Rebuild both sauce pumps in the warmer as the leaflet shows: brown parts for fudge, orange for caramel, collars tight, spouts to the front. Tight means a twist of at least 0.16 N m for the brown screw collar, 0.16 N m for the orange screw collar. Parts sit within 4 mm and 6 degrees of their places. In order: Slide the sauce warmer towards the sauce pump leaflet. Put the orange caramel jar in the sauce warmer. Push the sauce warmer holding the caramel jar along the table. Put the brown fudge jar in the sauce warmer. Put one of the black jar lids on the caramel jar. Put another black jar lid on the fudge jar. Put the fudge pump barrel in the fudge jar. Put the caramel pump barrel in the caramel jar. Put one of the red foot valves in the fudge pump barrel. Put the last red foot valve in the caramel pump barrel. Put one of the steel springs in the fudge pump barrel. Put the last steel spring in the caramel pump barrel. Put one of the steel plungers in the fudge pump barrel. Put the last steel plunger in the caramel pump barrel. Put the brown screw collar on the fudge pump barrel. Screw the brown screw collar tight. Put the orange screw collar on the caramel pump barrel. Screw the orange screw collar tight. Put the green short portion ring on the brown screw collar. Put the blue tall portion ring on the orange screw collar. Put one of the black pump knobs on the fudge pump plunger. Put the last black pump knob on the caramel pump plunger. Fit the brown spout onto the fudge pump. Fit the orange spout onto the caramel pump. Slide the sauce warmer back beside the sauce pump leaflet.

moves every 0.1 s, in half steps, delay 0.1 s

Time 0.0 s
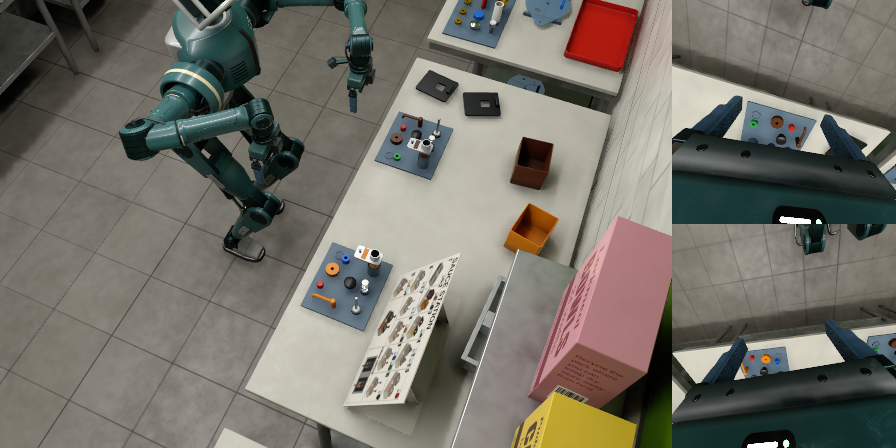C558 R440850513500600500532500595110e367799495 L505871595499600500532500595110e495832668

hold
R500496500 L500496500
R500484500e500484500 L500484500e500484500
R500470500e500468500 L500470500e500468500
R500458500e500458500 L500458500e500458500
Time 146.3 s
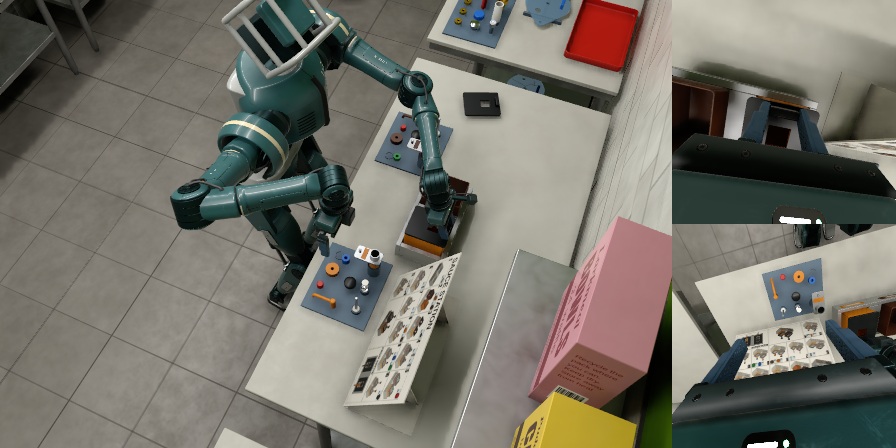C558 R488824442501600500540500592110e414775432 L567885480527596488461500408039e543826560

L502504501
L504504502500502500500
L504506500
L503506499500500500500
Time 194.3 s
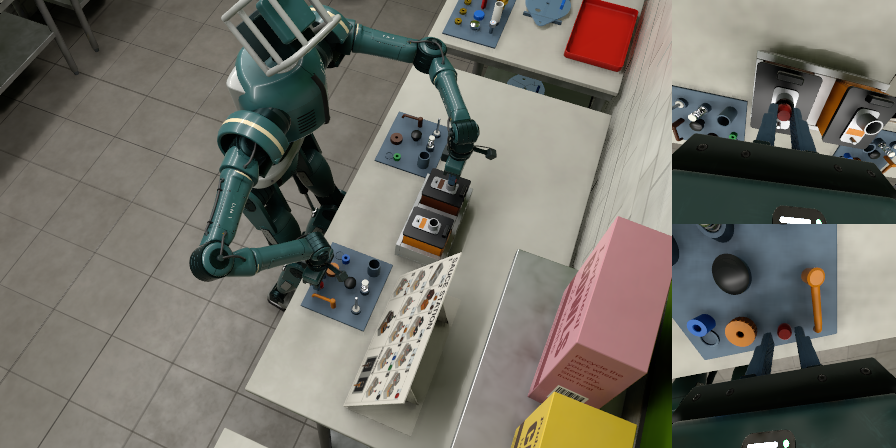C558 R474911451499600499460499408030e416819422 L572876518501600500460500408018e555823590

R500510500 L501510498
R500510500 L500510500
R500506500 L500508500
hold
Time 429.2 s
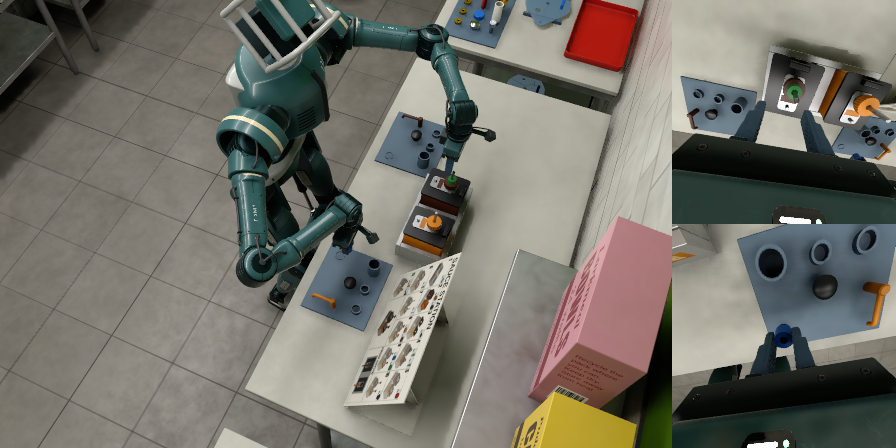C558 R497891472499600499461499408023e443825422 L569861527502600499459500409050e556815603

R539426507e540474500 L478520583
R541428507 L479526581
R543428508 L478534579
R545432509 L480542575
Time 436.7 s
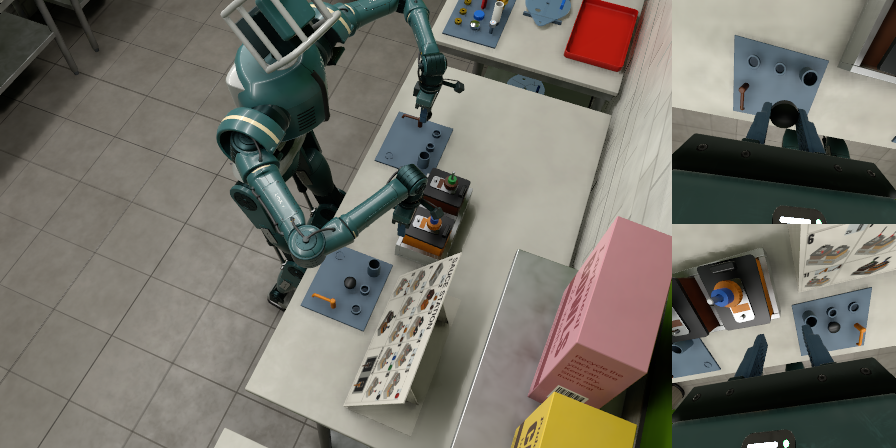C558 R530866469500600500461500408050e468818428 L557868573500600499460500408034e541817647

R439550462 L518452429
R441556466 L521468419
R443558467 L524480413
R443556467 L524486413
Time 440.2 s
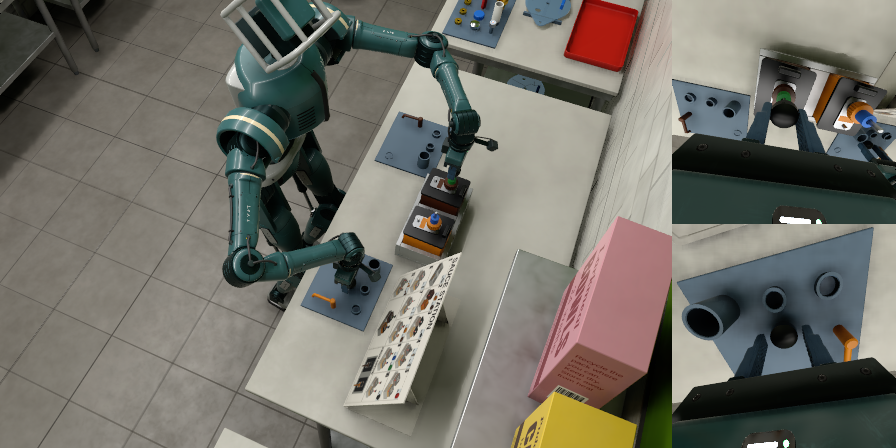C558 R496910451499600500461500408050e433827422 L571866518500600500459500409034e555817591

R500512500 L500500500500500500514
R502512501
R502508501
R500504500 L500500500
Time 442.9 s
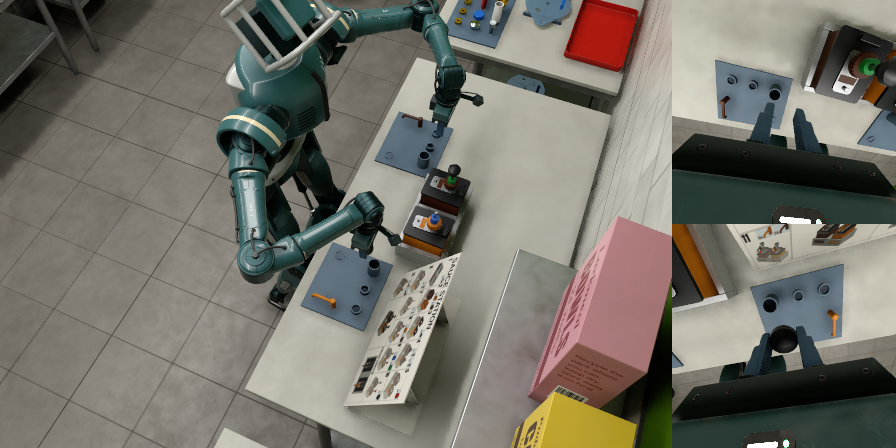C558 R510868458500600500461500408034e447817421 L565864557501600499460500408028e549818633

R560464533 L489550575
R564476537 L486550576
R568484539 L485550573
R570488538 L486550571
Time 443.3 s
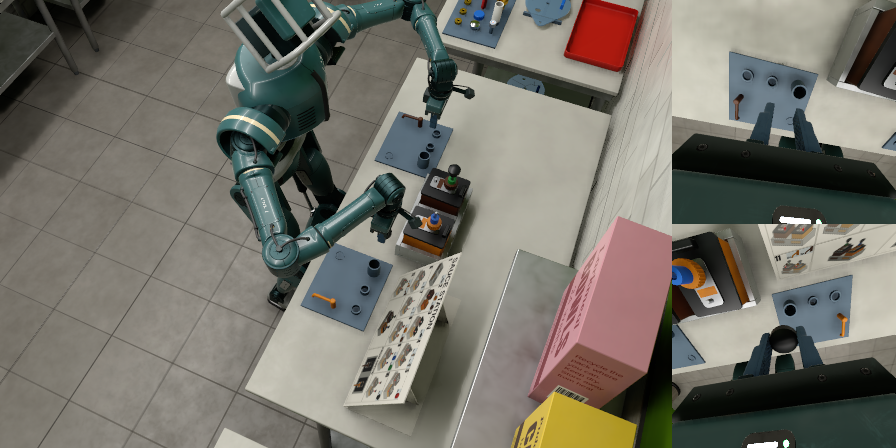C558 R524861466499600500461500408034e464816426 L562875574501600499460500408028e540820648

R571488536 L488550572
R570488538 L487550574
R572494539 L485550573
R572500539 L488552568
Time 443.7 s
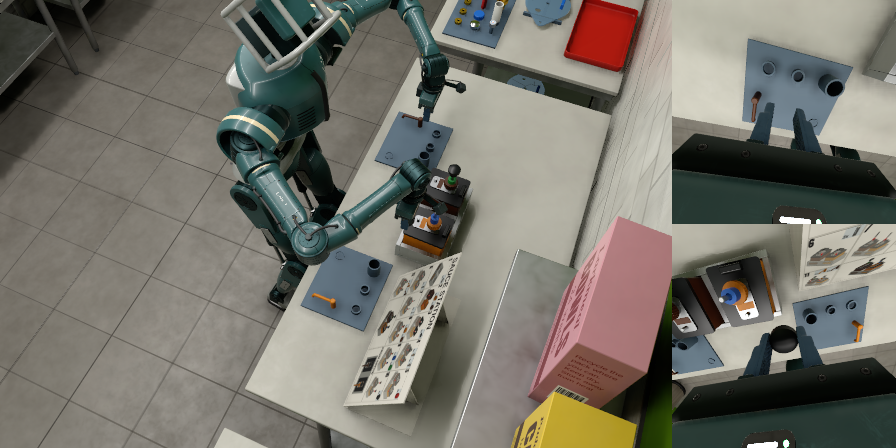C558 R539858474499600500461499408034e479815435 L559886590501600499460500408028e529818660

R569508537 L491558554
R562514532 L493564539
R546514524 L497554523
R529508514 L498534513
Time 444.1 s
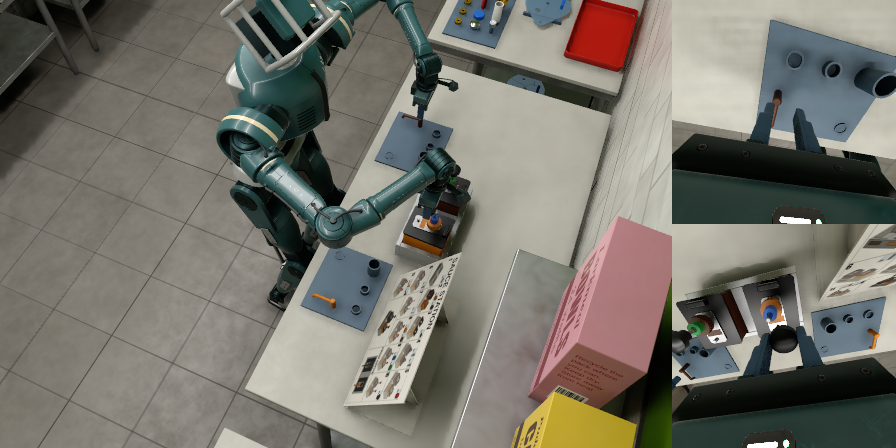C558 R554860482499600500461499408034e490815445 L557899601501600499460500408028e525818663

R512504506 L500516504
hold
R500500500 L500500500
hold
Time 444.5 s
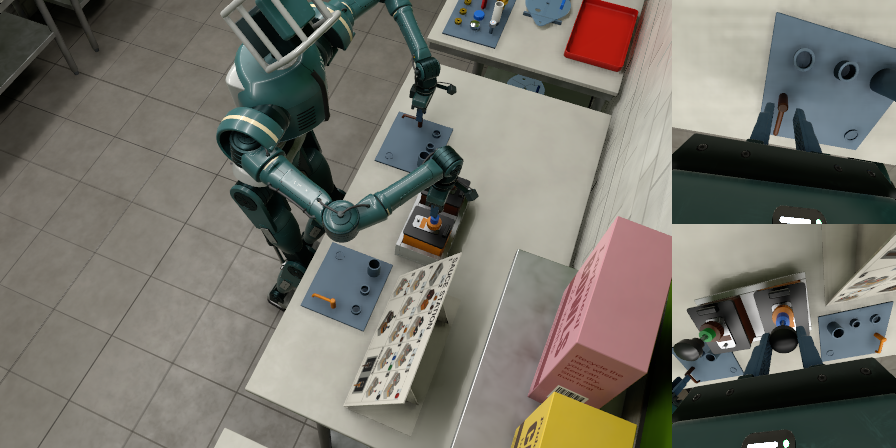C558 R556861483499600500461500408034e491815446 L557902602501600499460500408028e525819663

R500500500
R502504501 L500504500
R501506503 L501508503
R501508503 L501512503
R500506500 L499512502
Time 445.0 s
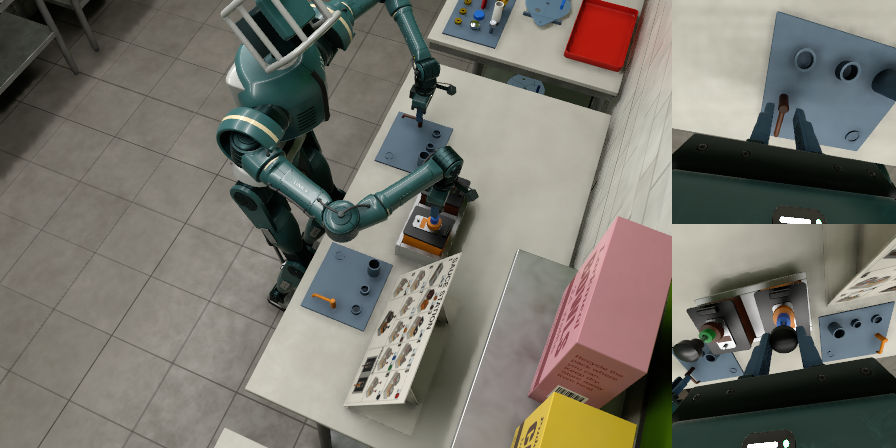C558 R556862484500600500461500408034e492816446 L557904602501600499460500408028e525819663

R500506500 L500512500
R500506500 L501512498
R500506500 L500512500
R500504500 L500510500
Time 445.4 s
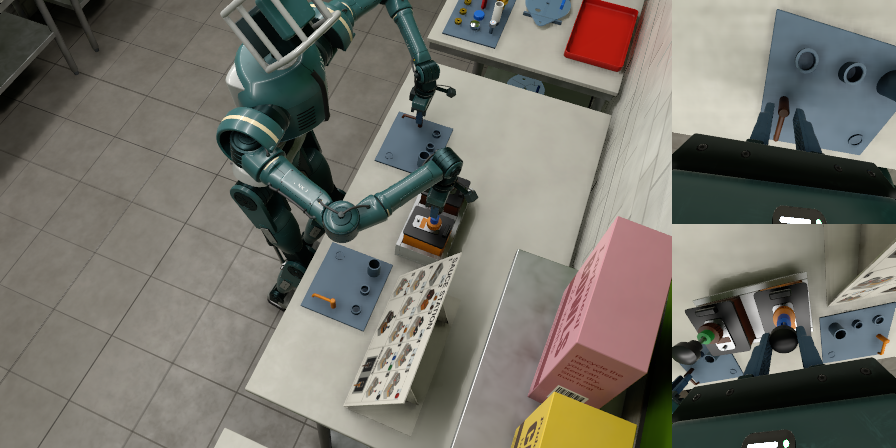C558 R556863484499600500461500408034e491816446 L557907602501600499460500408028e525820663

R499506502 L500510500
R499508502 L500512500
R500508500 L500512500
R500508500 L500510500
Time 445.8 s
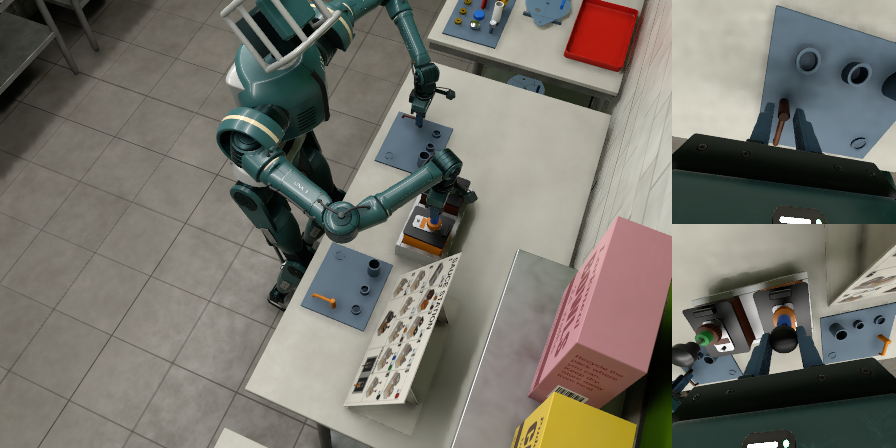C558 R556865484499600500461500408034e491817446 L557909602501600500460500408028e526821662

R501510498 L500508500
R501512498
R500512500
R500500500
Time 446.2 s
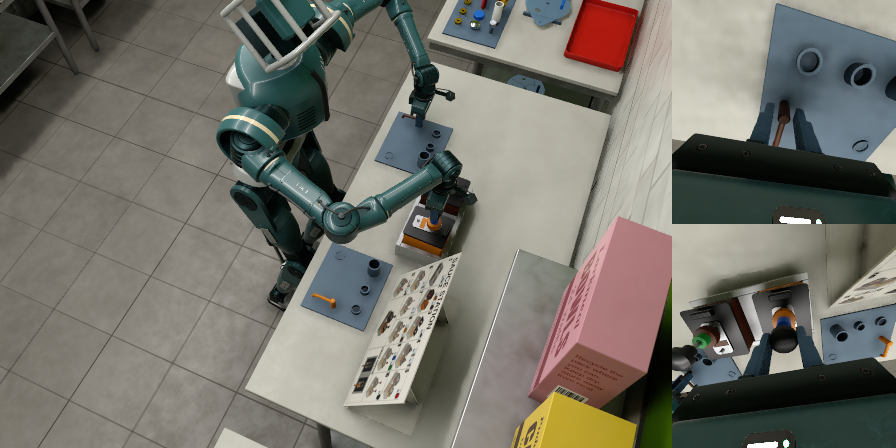C558 R556866483500600500461499408034e491818446 L557910602501600499460500408028e526822662

hold
hold
hold
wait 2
R500502500500500500514 L500500500500500500472
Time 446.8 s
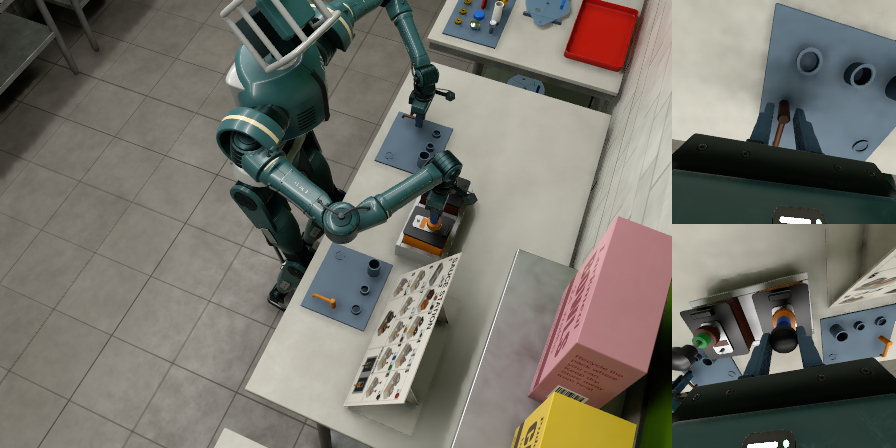C558 R556866483499600500461499408034e491817446 L557910602501600499460500408028e526822662

hold
R500500500
hold
hold
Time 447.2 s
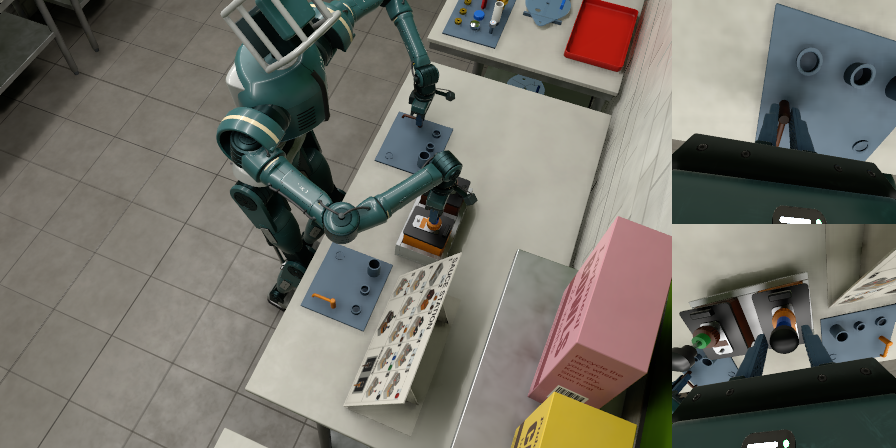C558 R556866483499600500461499408048e491818446 L557910602501600499460500408014e526822662

hold
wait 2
R500486500 L500488500
R496470498500500500480 L500474500
R491448495 L498452499
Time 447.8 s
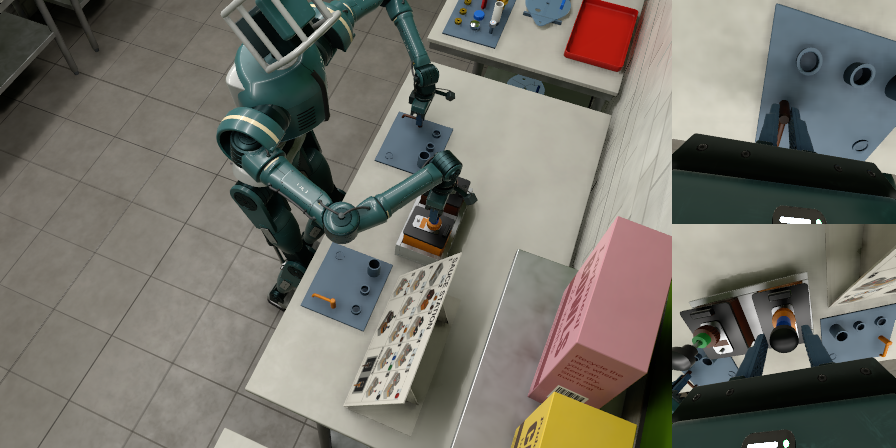C558 R556864483499600500461499408048e491816446 L557908602501600500460500408014e525821662

R481436488 L498436495
R457454474 L500428482
R436486458 L502428470
R429506450 L501432458
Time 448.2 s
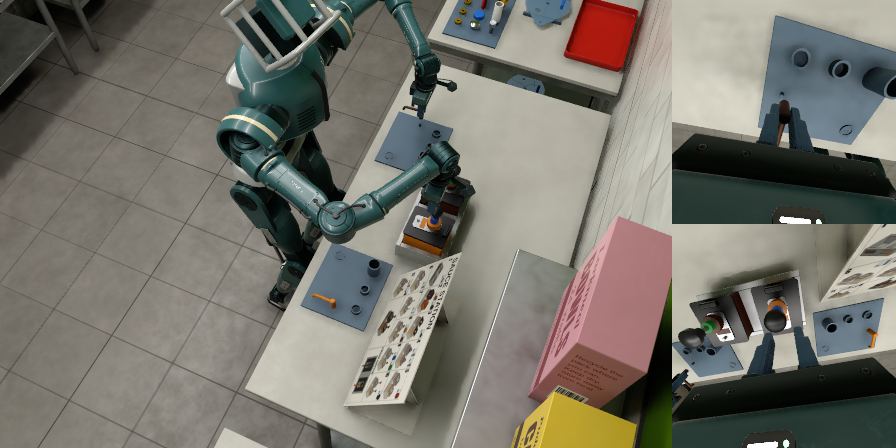C558 R549854479500600499461499408028e484813439 L557894599501600499460500408014e525817663

R429514450 L502438452
R428524452 L503446445
R430530453 L503452441
R432538452 L505460433
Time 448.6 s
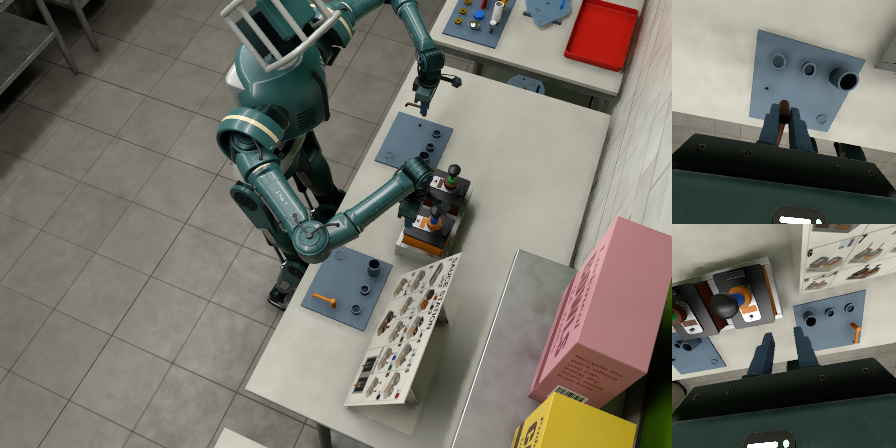C558 R533858468500600500461500408028e468816428 L558881588501600499460500408014e532819657

R436544454 L506470427
R437546457 L505478424e550510436
R439544458 L505486424
R437546457 L505488424
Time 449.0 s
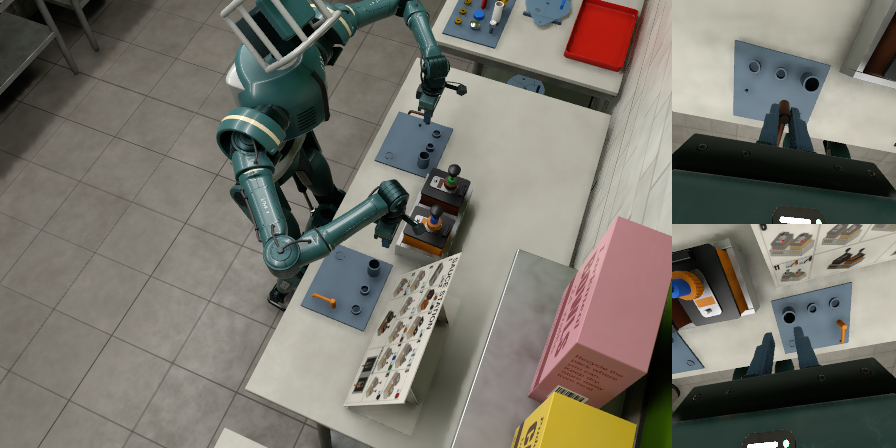C558 R519867459500600500461500408028e451818422 L559875572501600500460500408014e543821643

R434548458500502500500 L505490424
R434548458 L505490424
R434548458 L504490421
R435550456 L504490421
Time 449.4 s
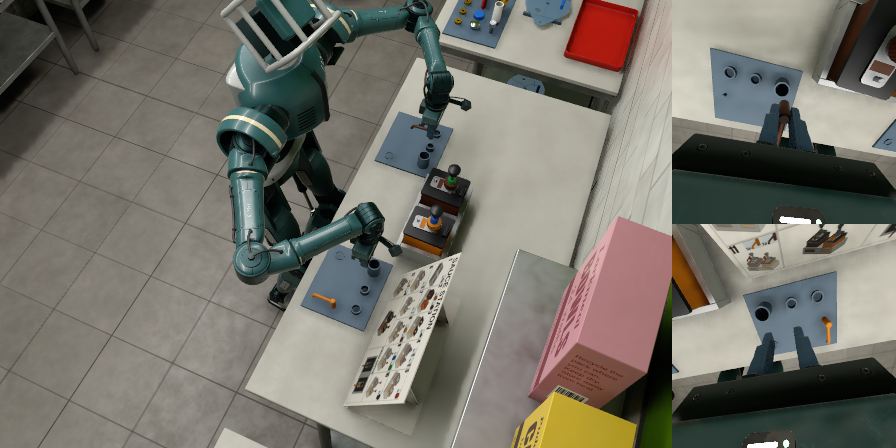C558 R505877449500600500460500408028e433819420 L560872555501600500460500408014e550824627

R435550456 L504490421
R437548457 L504496421
R440550458 L503502423
R453562465 L504510426
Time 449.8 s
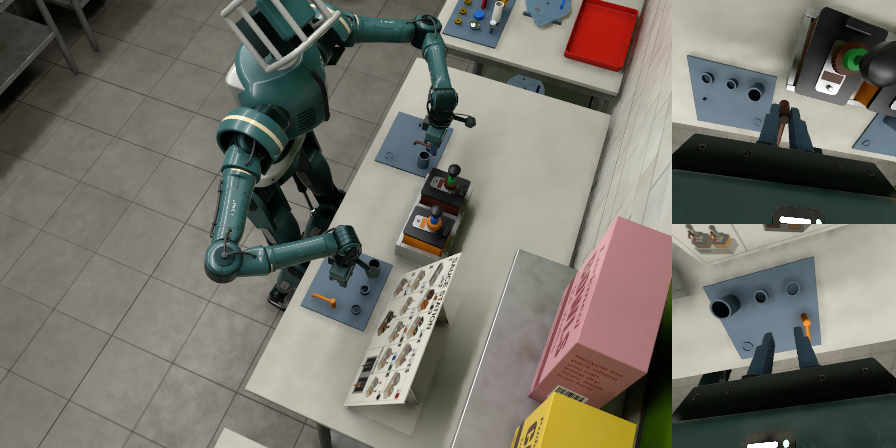C558 R491888439500600500460500408028e418816421 L560871538500600500460500408014e554824610

R467568477 L503514432
R484556487 L503514450
R494534495 L503508468
R498516499 L501504485
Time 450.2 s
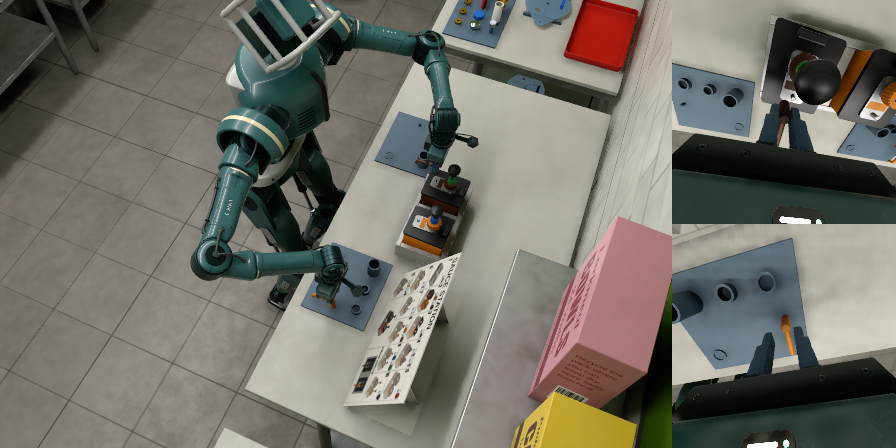C558 R485900435500600500460500408028e416817422 L561873525501600500460500408014e554825600

hold
hold
hold
R500500500 L500500500
R502504501 L502502496
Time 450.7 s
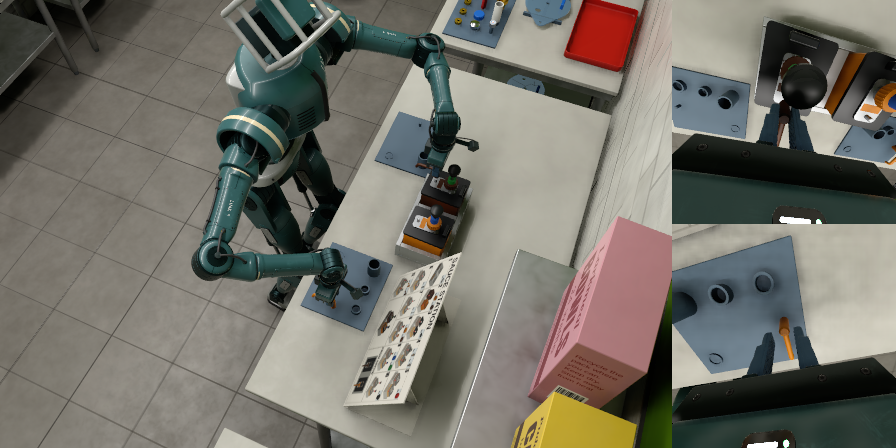C558 R484902435500600500460500408028e416817421 L561874524501600499460500408014e554825598

R502508501 L504506493
R503512499 L503506495
R501512498 L499504497
R500510500 L498504499
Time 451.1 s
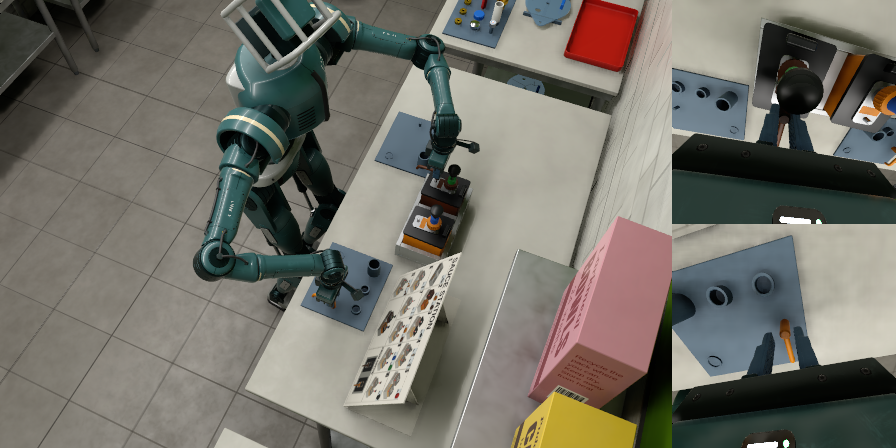C558 R485905435500600500460500408028e417818421 L561875522501600499460500408014e554826597

R499510502 L500504500
R500512500 L500504500
R500512500 L500504500
R500510500 L500506500
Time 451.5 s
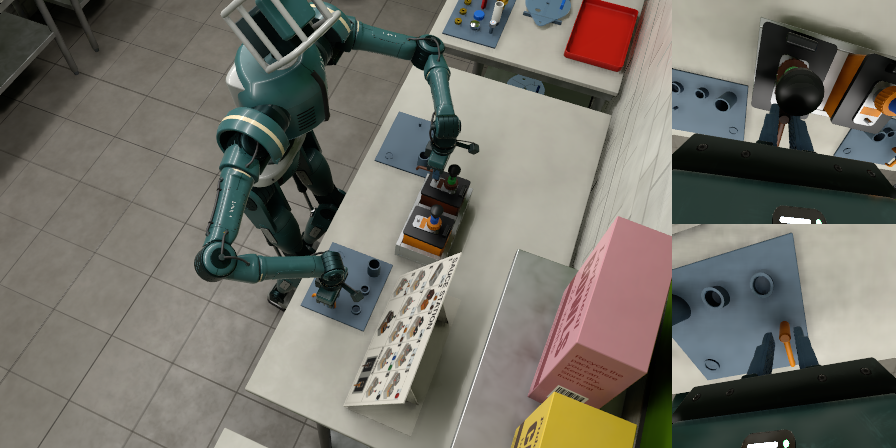C558 R485907435500600500460500408028e418819421 L561876522501600499460500408014e554826597

R500510500 L500506500
R500510500 L500506500
R500510500 L500510500
R500500500 L500500500
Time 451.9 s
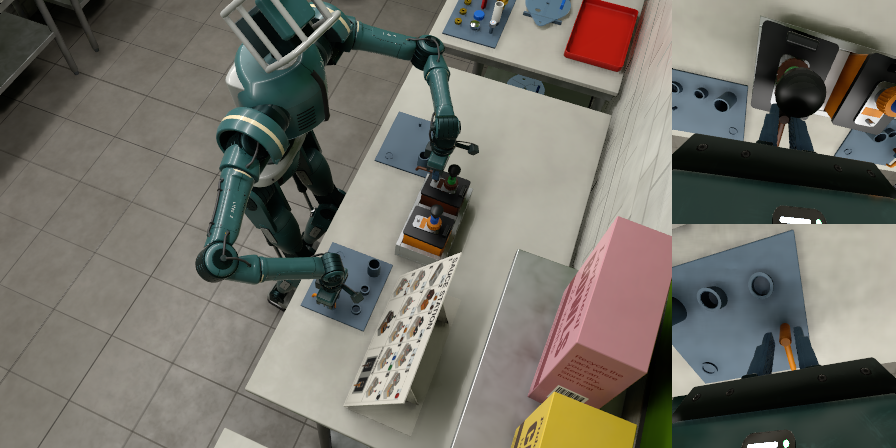C558 R485909435500600500460500408028e419820421 L561877523501600500460500408014e554827597

L501498498
hold
hold
hold
hold
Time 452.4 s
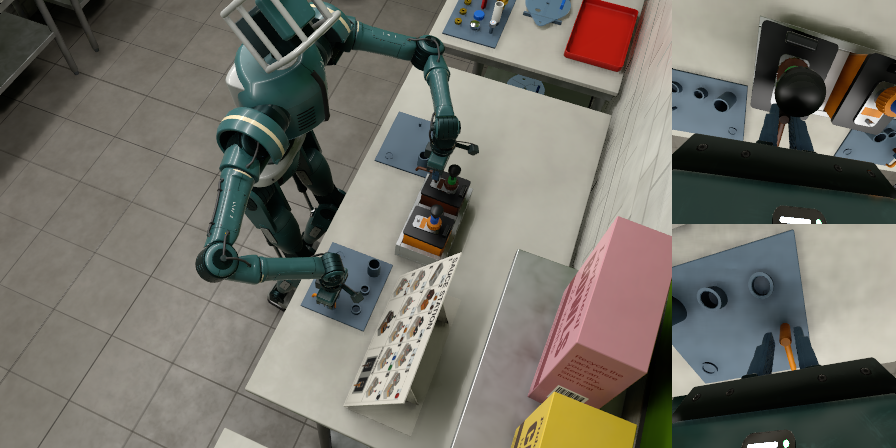C558 R485909435500600500460500408028e419820421 L561876522501600500460500408014e554827597

hold
L500504500
L500506500
L500508500
L500508500
L500504500
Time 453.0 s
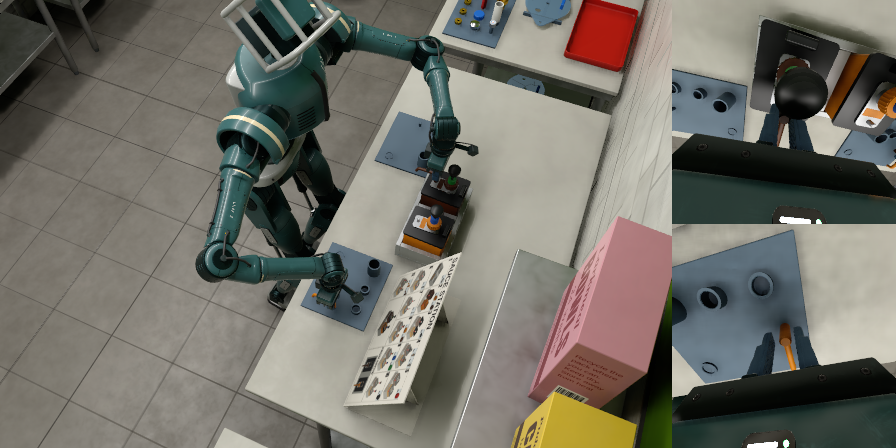C558 R485909435500600500460500408028e419820421 L561878522501600500460500408014e554827597

L500504500
L500506500
L500508500
L500508500
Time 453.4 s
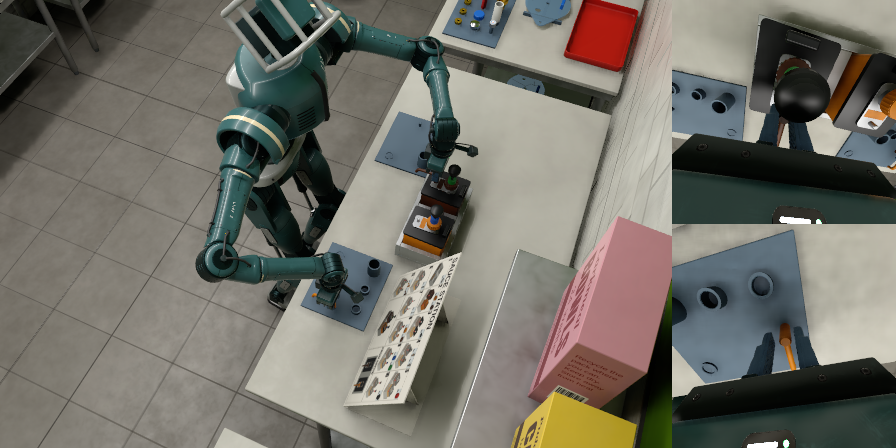C558 R485909435500600500460500408028e419820421 L561879522501600499460500408014e554828597

L500508500
L500508500
L501510498500502500500
L501510498
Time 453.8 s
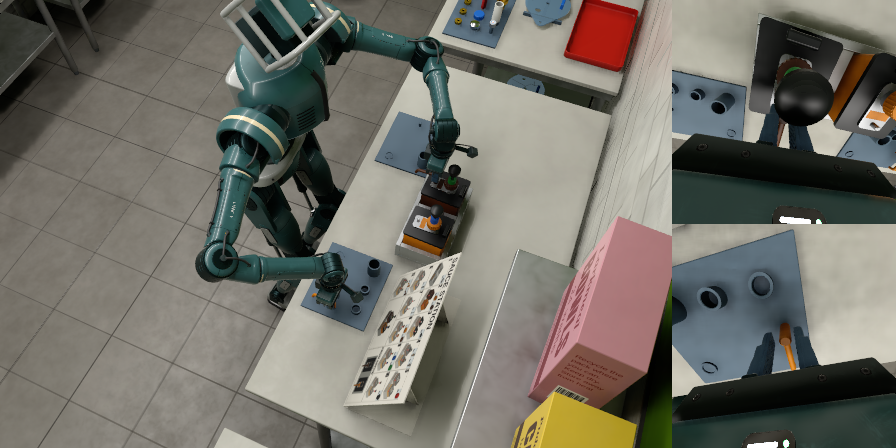C558 R485909435500600500460500408028e419820421 L561880522500600500460500408014e554828597

L500510500500500500500
L499510502501500503500
L499508502
L499508502502500501500
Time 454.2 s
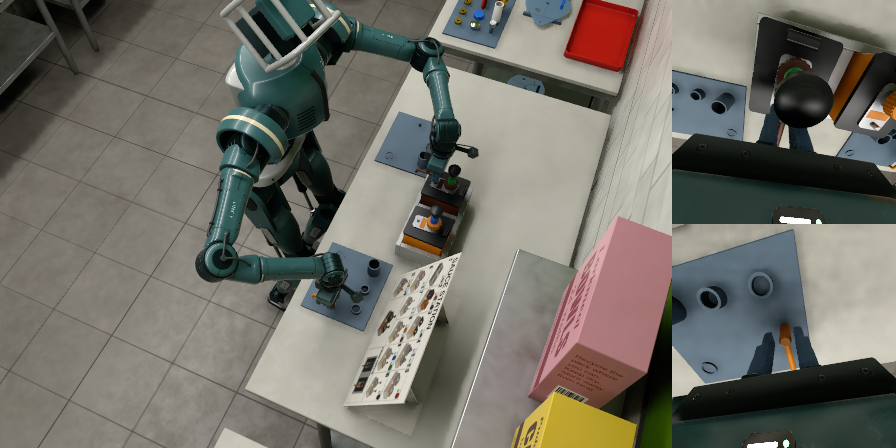C558 R485909435500600500460500408028e419820421 L561880522499600500460500408014e554828597

L500500500500500500500
hold
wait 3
R500502500500500500497 L500500500500500500514
R498506499
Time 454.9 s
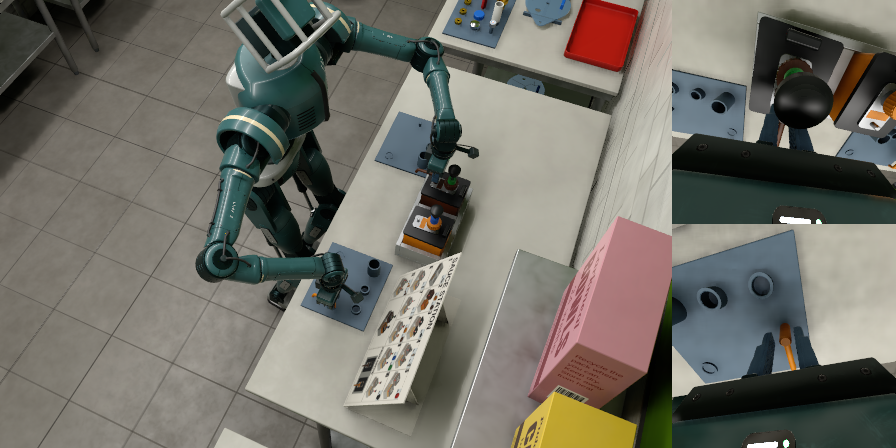C558 R485909435500600500460500408028e419820421 L561880522499600500460500408014e554828597

R496508498
R498506499
hold
hold
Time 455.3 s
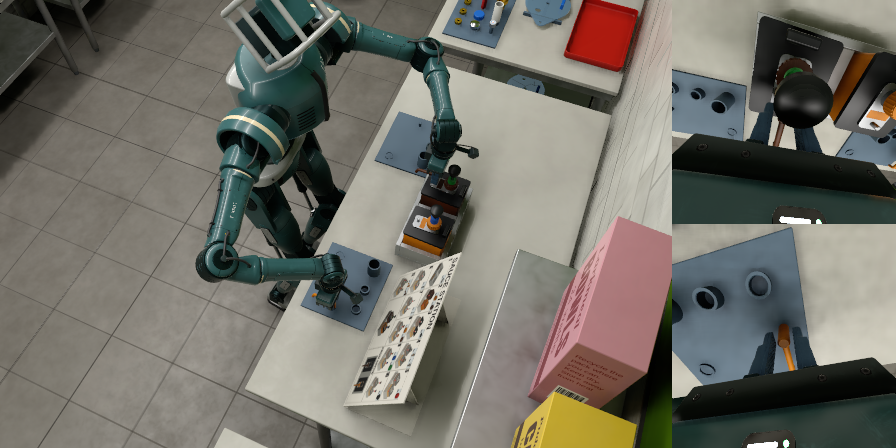C558 R484910435500600500460500408025e419820421 L561880522499600500460500408028e554828597

R500500500500500500475
hold
hold
hold
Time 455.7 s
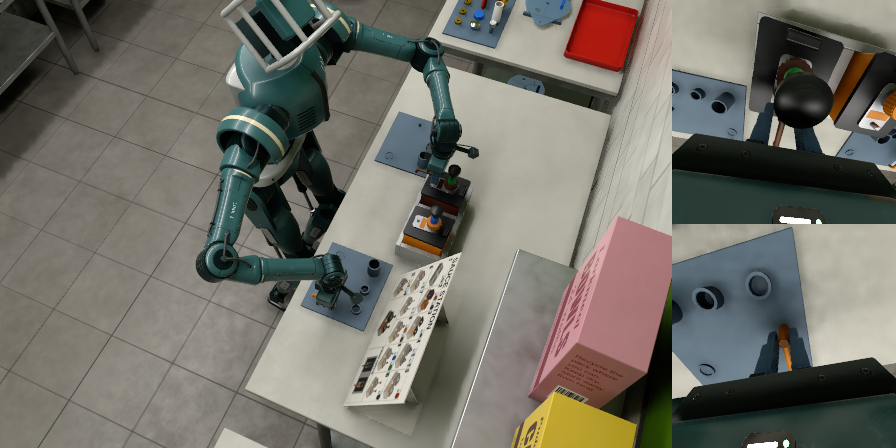C558 R484910435500600500460500408014e419820421 L561880522499600500460500408028e554828597

hold
hold
R500494500 L502488501
R500486500 L501470503500500500540
R501470498 L501446507500500500540
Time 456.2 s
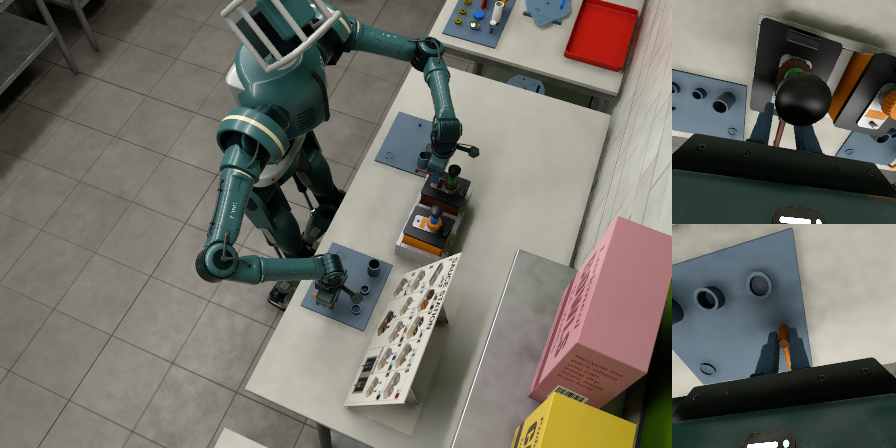C558 R484909435500600500460500408014e418820421 L561877523499600500460500408032e554827597

R501458498 L505428516500500500537
R503452499 L518434540
R503452504 L530450565
R506452510 L539466574
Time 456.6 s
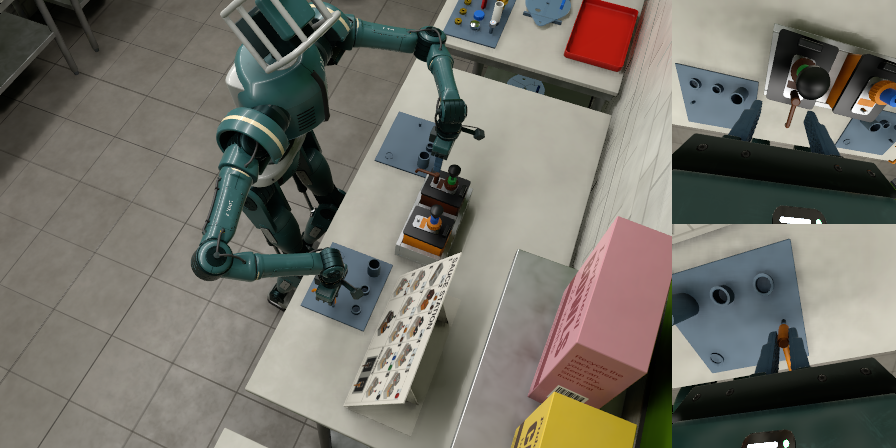C558 R485900434500600500460500408014e416817422 L564864529499600500460500408064e555821601

R513452513 L543474566500502500500
R519456516 L535486542496512494500
R524460519 L526494520494522490500
R526462520 L521500506493528487500
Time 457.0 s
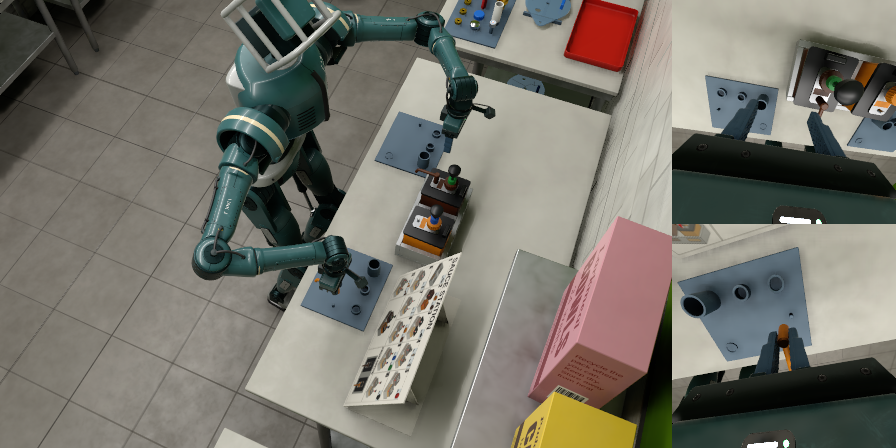C558 R488889438500600499460499408014e417816421 L573859541503600497452499412069e555818614

R527464523 L520500501491528487500
R528464525 L519500503490528488500
R529466526 L521500502490528488500
R531472527 L522502500491526487500
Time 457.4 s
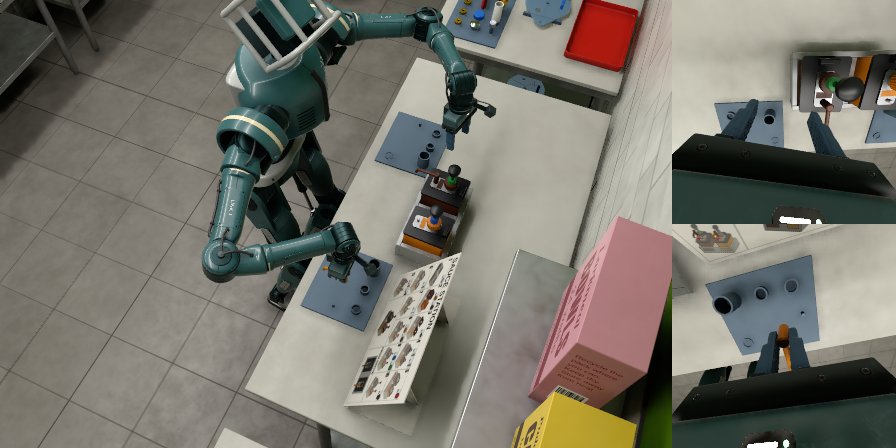C558 R495881444500600500460500408014e423817420 L577859542511599489434498425069e554818619

R533478528 L523502498493526487500
R535480529 L525502499492528489500
R536482532 L526504497490528488500
R537486532e551504501 L525504499490528488500
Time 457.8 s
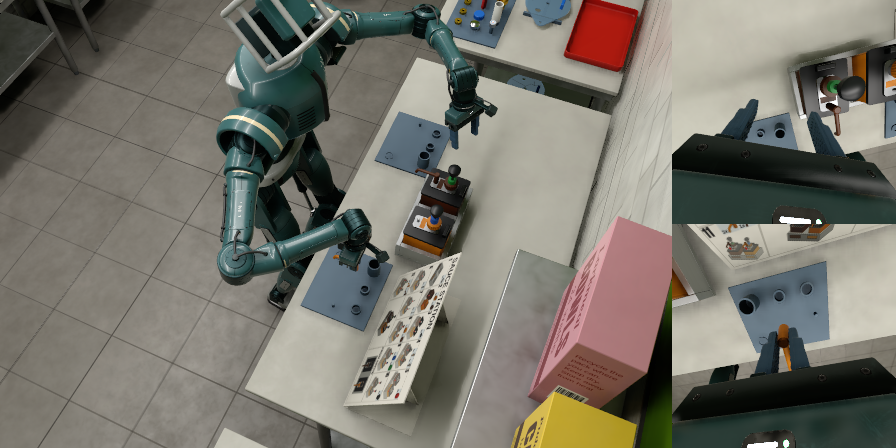C558 R502876450500600500460500408014e433820420 L583860541516596479420501441069e553819623

R537488532 L523502498491528487500
R539492533 L522502496491526487500
R541494534 L521502497490526488500
R539494533 L523502498490528488500
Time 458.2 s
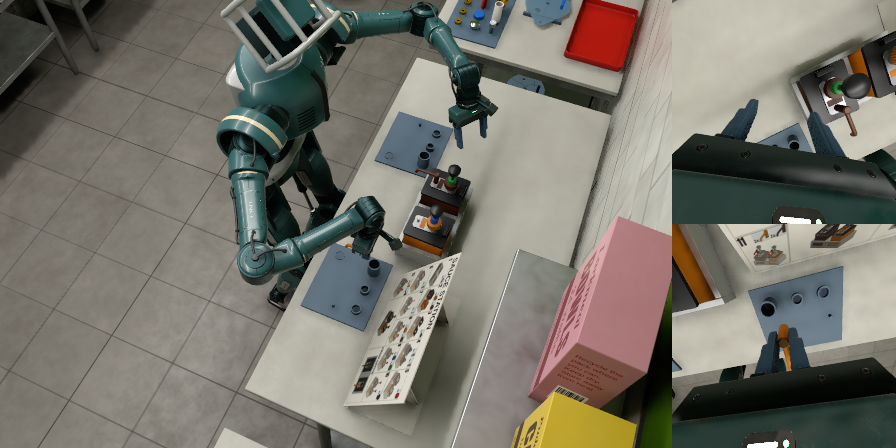C558 R510874457500600500460499408014e442821421 L587860541520593471410505456069e551820626

R536494534 L523502498491528487500
R535494533 L523502498491526487500
R537494532 L521502497490526488500
R539492533 L521502497490528488500
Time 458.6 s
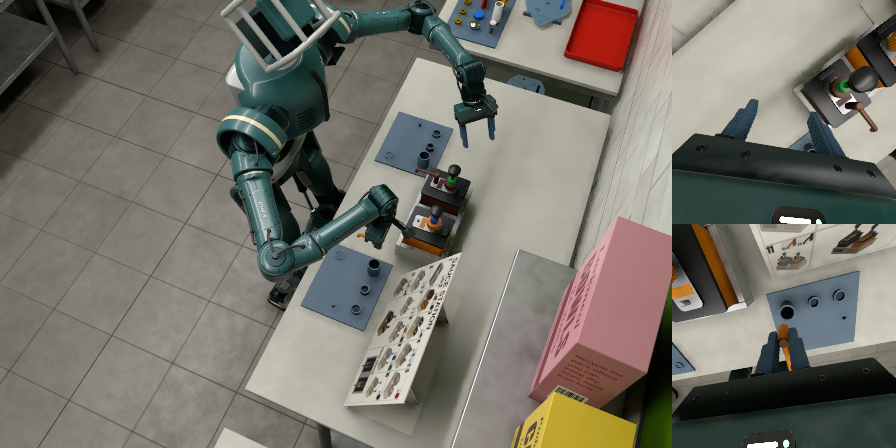C558 R519873465500600500460499408014e456823424 L593861540521588458403512478069e550822630

R539492533 L521502497490528488500
R538494531 L521502499492528489500
R538494531 L521502497491528487500
R539494533 L522502496491528487500
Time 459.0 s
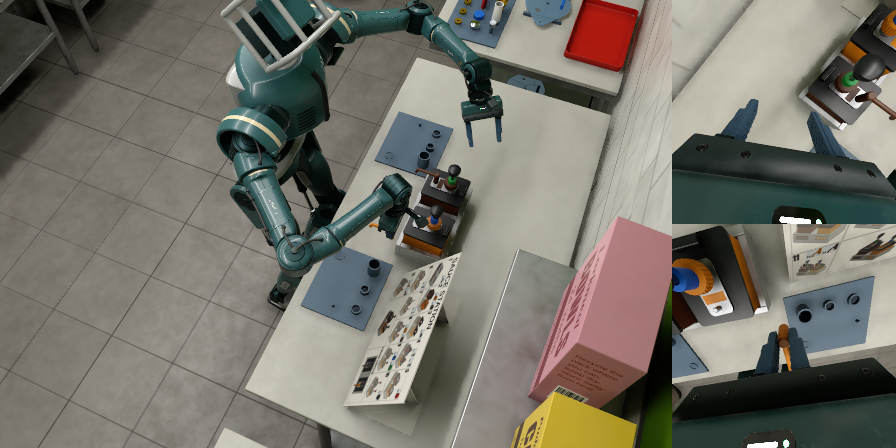C558 R528871472500600500460499408014e467824429 L598861540519583448402521498069e549824632

R539496533 L521502497490526488500
R539500533 L521502497490526488500
R537504532 L521502497491528487500
R537508532 L520502497491528487500
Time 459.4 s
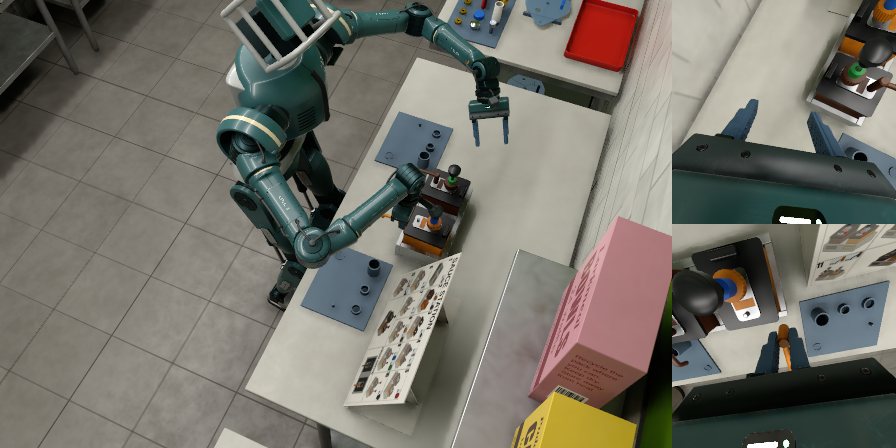C558 R536871479499600500460499408014e476824435 L602861539515578439406530516069e548826631

R538512531 L519504498493528487500
R538512531 L519502498492526489500
R533510528 L516504499492524489500
R525508522 L512502499494520490500
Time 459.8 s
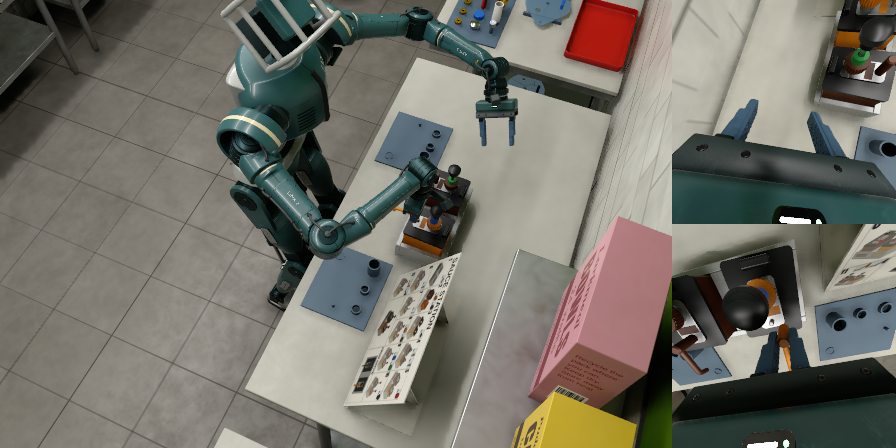C558 R544873486499600500460499408014e484825441 L606862539508573432414540532069e549828629

R515506514 L507500499496512494500
R507504508 L504500500
hold
hold
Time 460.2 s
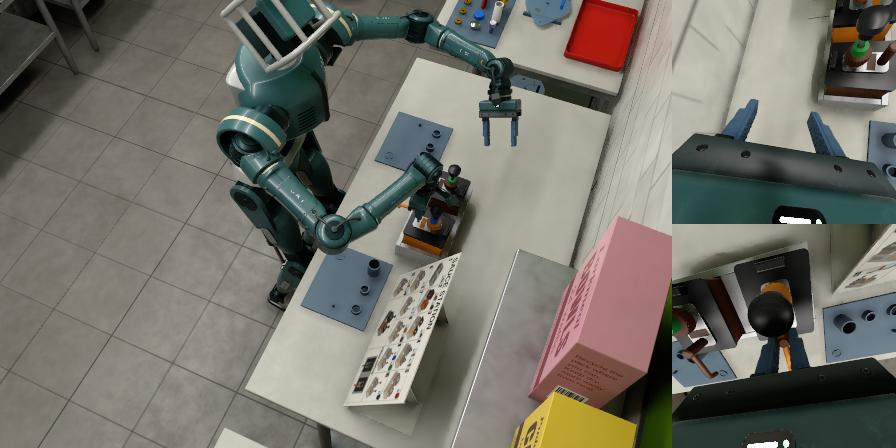C558 R546874488500600500460500408014e486826443 L607862539507571430417543536069e549829628

hold
R498502499
R496504498
R496506498
R498508499
R499510502
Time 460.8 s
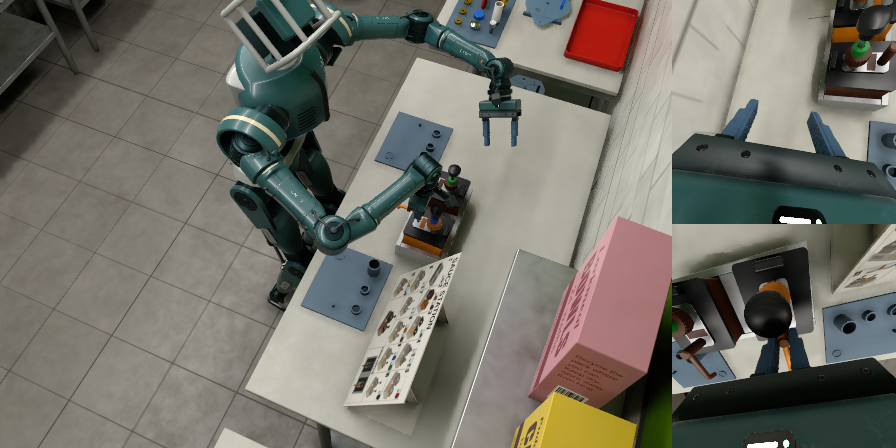C558 R546875488500600500460500408014e486826443 L607862539507572430417543536069e549829628

R499510502
R500510500
R500512500
R500512500
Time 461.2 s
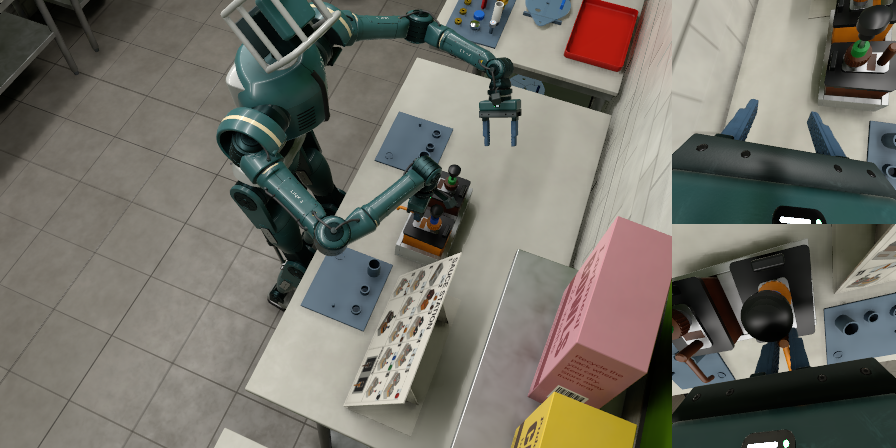C558 R546878488500600500460500408014e485827443 L607862539507572430417543536069e549829628

R500512500
R500510500
hold
hold
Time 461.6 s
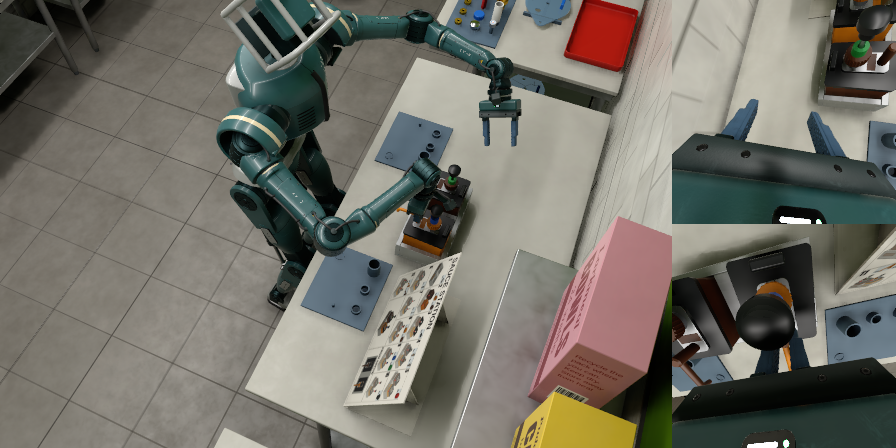C558 R546879488500600500460500408014e485828443 L607862539507572430417543536069e549829628

R500500500
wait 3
R500500500500500500515
R500500500500500500514
hold
hold
